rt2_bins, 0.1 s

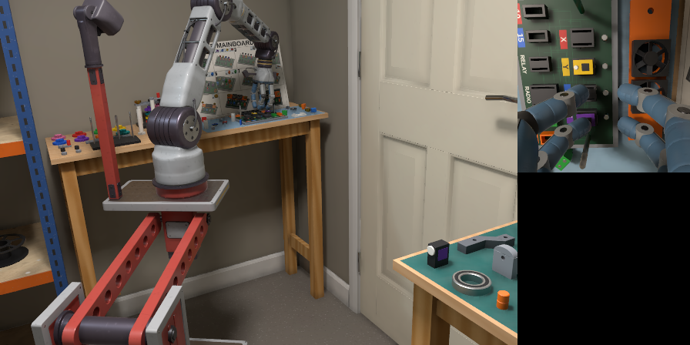R 864 -175 894, -9 12 -99, 82 57 0, 26, tips 18 -21 147, 18 21 147, -18 22 147, -18 -21 146. Base. Camera -1076 -506 1272, 93 17 -32, 16 -98 -6

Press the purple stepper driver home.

0 127 128 124 128 128 128 203 128 128 128 128 128 128 128 128 128 128 128 128 128 128 128
